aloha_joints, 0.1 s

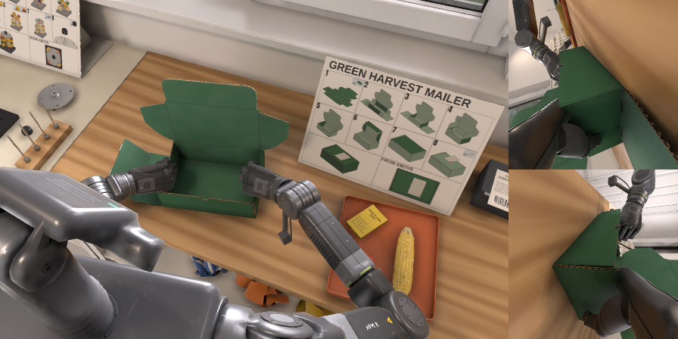R joints 33 40 -48 105 54 -38 -65, 508 -95 800, 71 7 -70, -5 100 4, 20, tips 15 31 124, 21 67 126, 4 65 125, -13 62 122, -28 59 109. L joints 18 47 -42 114 29 -21 -57, 494 148 816, 90 1 -43, -1 100 0, 0, tips 16 -42 124, 17 -53 125, 6 -45 62, -10 -43 56, -22 -42 51. Torso joints 269. Base. Camera -73 -234 1728, 55 14 -83, 21 -98 -3
[0.319, 0.828, -0.732, 1.982, 0.510, -0.362, -1.003, 0.00, 0.016, -0.042, 0.124, 0.017, -0.053, 0.125, 0.006, -0.045, 0.062, -0.010, -0.043, 0.056, -0.022, -0.042, 0.051, 0.573, 0.691, -0.831, 1.839, 0.947, -0.671, -1.131, 0.21, 0.015, 0.031, 0.124, 0.021, 0.067, 0.126, 0.004, 0.065, 0.125, -0.013, 0.062, 0.122, -0.028, 0.059, 0.109, 0.269, 0.000, 0.000, 0.000]

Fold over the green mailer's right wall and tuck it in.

[0.304, 0.825, -0.735, 1.961, 0.489, -0.317, -1.024, 0.00, 0.020, -0.080, 0.102, 0.026, -0.012, 0.096, 0.006, -0.045, 0.062, -0.010, -0.043, 0.056, -0.021, -0.042, 0.051, 0.567, 0.688, -0.839, 1.816, 0.948, -0.659, -1.144, 0.16, 0.015, 0.036, 0.124, 0.021, 0.065, 0.125, 0.004, 0.064, 0.125, -0.013, 0.061, 0.121, -0.027, 0.059, 0.109, 0.269, 0.000, 0.000, 0.001]
